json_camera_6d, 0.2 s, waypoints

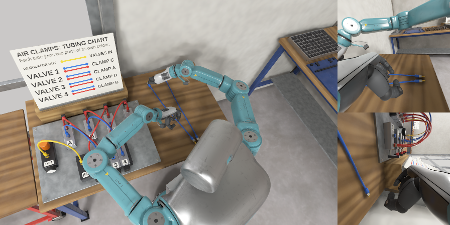R -85 -192 1277, -50 -14 85, -80 45 -40, 11, tips 18 28 106, 17 66 108, 7 43 74. L 39 56 1139, 40 64 66, -54 74 -39, 11, tips 17 -28 106, 17 -65 108, 6 -43 74. Base. Camera 1125, 12 -49 -86
{"right": {"position": [-0.085, -0.192, 1.277], "rotation": [0.327, 0.881, 0.342, -0.800, 0.450, -0.397], "gripper": 0.011, "thumb": [0.018, 0.028, 0.106], "index": [0.017, 0.066, 0.108], "middle": [0.007, 0.043, 0.074]}, "left": {"position": [0.039, 0.056, 1.139], "rotation": [0.739, 0.205, -0.642, -0.545, 0.742, -0.390], "gripper": 0.011, "thumb": [0.017, -0.028, 0.106], "index": [0.017, -0.065, 0.108], "middle": [0.006, -0.043, 0.074]}, "base": [0.000, 0.000, 0.000]}

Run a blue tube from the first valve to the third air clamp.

{"right": {"position": [-0.093, -0.185, 1.302], "rotation": [0.362, 0.893, 0.268, -0.818, 0.442, -0.368], "gripper": 0.011, "thumb": [0.018, 0.028, 0.106], "index": [0.017, 0.066, 0.107], "middle": [0.007, 0.043, 0.074]}, "left": {"position": [0.070, 0.076, 1.168], "rotation": [0.682, 0.290, -0.671, -0.661, 0.637, -0.396], "gripper": 0.011, "thumb": [0.017, -0.028, 0.106], "index": [0.017, -0.065, 0.108], "middle": [0.006, -0.043, 0.074]}, "base": [0.000, 0.000, 0.000]}
